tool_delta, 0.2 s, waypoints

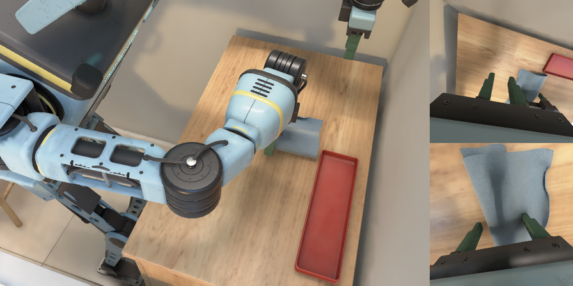R 133 749 596, 0 100 0, 28 0 96, 85. L 306 599 731, 0 100 0, -28 0 -96, 30. Base. Camera 771, -1 79 61, 100 1 0

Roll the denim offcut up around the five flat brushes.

R501502504500500500485 L499500500500500500500 B500500500
